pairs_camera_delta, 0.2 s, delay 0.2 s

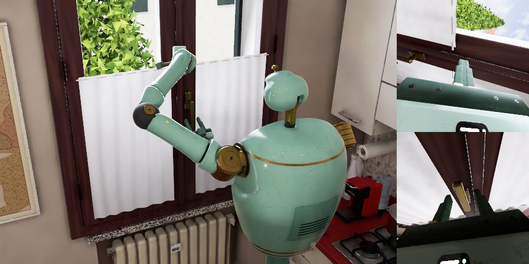R -27 -50 2119, -36 -77 53, -91 17 -37, 49. L -96 -298 1920, -20 -17 96, 2 -99 -17, 0. Camera 2423, 0 -90 -44

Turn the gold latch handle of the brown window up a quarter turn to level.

R: position x=-9 y=-18 z=+12 rotation rx=-4.1 ry=+0.9 rz=-1.8 grip=-11 | L: position x=+0 y=+0 z=+0
